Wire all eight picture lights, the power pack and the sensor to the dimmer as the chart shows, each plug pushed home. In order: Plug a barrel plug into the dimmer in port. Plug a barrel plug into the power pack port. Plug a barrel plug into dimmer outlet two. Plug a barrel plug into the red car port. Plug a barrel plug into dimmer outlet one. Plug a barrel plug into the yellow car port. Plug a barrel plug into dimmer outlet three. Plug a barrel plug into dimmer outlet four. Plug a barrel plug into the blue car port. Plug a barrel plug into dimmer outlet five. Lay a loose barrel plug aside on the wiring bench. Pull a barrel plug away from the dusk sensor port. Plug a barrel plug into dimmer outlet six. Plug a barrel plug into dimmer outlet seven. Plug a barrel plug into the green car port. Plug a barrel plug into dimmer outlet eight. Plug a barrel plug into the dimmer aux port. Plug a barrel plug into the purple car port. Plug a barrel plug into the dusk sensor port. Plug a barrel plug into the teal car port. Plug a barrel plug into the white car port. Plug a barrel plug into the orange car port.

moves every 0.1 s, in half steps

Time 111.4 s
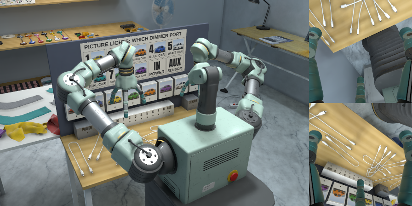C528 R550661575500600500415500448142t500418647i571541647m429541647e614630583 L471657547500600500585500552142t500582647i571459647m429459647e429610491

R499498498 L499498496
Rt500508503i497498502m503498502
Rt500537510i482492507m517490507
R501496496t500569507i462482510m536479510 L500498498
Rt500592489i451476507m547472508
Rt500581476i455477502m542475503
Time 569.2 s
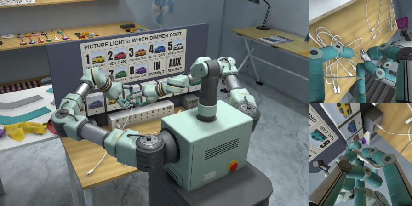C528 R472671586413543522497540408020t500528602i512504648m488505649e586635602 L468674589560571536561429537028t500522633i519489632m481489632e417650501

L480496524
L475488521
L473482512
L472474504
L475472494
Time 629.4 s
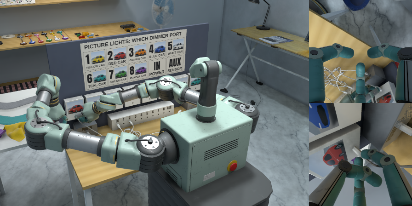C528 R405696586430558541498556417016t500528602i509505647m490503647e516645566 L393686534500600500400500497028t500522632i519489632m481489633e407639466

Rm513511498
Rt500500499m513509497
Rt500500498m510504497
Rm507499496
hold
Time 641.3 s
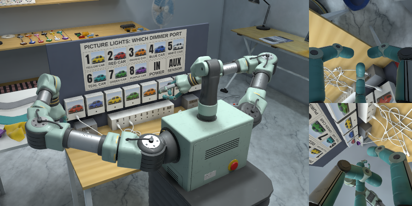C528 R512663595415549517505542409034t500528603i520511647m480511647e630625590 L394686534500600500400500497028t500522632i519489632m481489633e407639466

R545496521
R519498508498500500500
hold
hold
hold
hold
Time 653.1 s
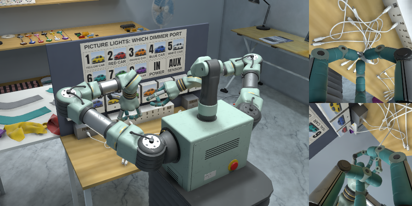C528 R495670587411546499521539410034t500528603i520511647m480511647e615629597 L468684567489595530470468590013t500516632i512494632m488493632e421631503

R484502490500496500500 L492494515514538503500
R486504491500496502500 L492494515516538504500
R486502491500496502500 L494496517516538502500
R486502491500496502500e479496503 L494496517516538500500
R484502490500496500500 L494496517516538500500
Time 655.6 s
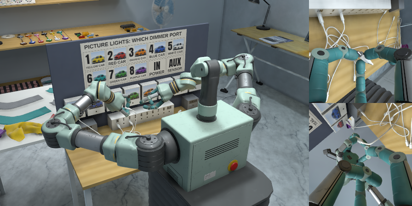C528 R487672584411545492527538411034t500528603i520511647m480511647e607630599 L466683584544571555544429555013t500516632i512494632m488493632e411654488

hold
hold
hold
hold
R497502497503494503500
R488506499508490508500
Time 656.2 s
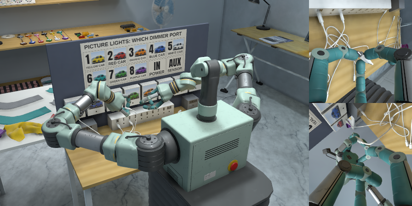C528 R486673584411544491528539412034t500528603i520511647m480511647e607630599 L466683584544571555544429556013t500516632i512494632m488493632e412654488

R477514501513486515500 L502498499
R467520503514484518500
R461522501511486515500
R458518503508492510500
R457516500504496507500
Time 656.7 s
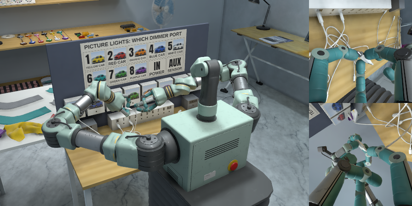C528 R478677584408535485532549419034t500528603i520511647m480511647e601638602 L466683584544571555544429556013t500516632i512494632m488493632e412654488

R457516500
R461514499
R469510499
R484504498
R494500499
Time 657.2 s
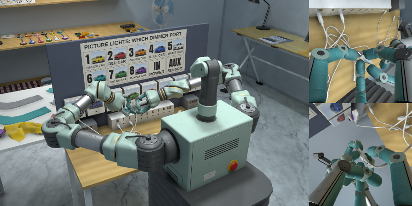C528 R471680585407534485532550419034t500528603i520511647m480511647e593644603 L466683584544571555544429556013t500516632i512494632m488493632e412654488

R500498498
hold
hold
R500500498
R499500496
hold
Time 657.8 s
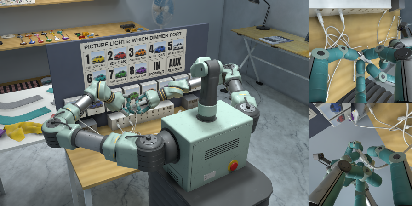C528 R470680585407534485531550419034t500528603i520511647m480511647e593644604 L466683584544571555544429556013t500516632i512494632m488493632e412654488

hold
hold
hold
Ri495498501m505498501
hold
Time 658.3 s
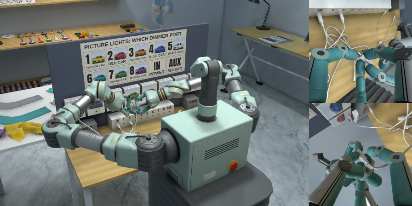C528 R470680585407534485531550419031t500528603i519511647m482511647e593644604 L466683584544571555544429556013t500516632i512494632m488493632e412654488

Ri495497501m505498501
Ri495497501m505497501
Ri495497500m505497500
Ri494497499m506496499
Ri493496498m507496498
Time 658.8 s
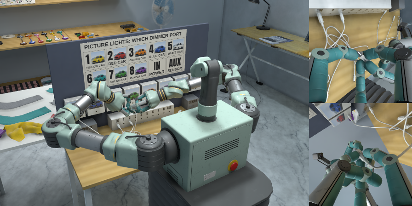C528 R470680584407534485531550419023t500528603i512507648m487507649e593644604 L466683584544571555544429556013t500516632i512494632m488493632e412654488

Ri493496498m507496498
Ri492496498m508496498
Ri491496497
Ri489496495
Ri488496495
hold
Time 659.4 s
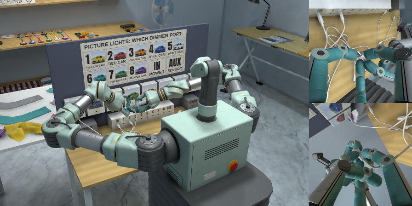C528 R470680584407534485532550419021t500528603i510505649m486506650e593644604 L466683584544571555544429556013t500516632i512494632m489493632e412654488

Lt500497498i499501500m501503499
Lt500499499m500501499
Lt500501500i501500500m499500500
Lt500502500i502499500m498499500
Lt500504500i503498499m496498500
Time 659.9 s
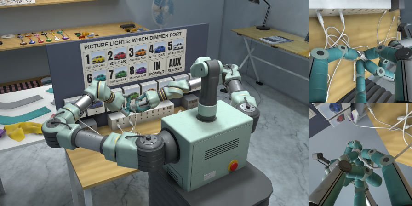C528 R470680585407534485532550419020t500528603i510505649m486506650e593644604 L466683584544571555544429556015t500518632i513493633m488493632e412654488

Lt500504500i504498500m495497500
Lt500506500i505496500m494497500
Lt500504500
Lt500501500
hold
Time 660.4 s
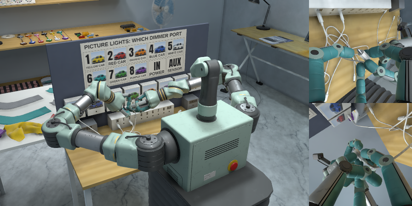C528 R470680585407534485531550419020t500528603i509504648m486505650e593644604 L466683584544571555544429556028t500523632i519489633m481490632e412654488

Lt500498500
hold
hold
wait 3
L503496497
hold
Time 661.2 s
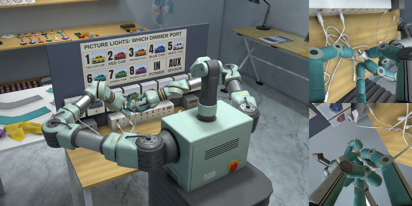C528 R470680585407534485531550419020t500528603i509504648m485505650e593644604 L466683584544571555544429556028t500522632i519489633m481489632e412654488

hold
hold
L495496505
L488496509
L478496513
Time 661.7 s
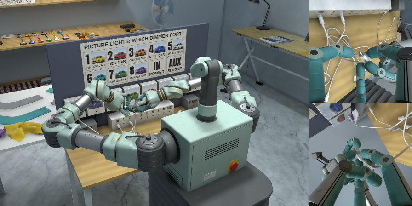C528 R470680585407534485531550419020t500528603i509504648m485505650e593644604 L464683585544571555544429556028t500522632i519489633m481489632e412654488

L472496514
L469488509
L469480503
L470474495
L474472488
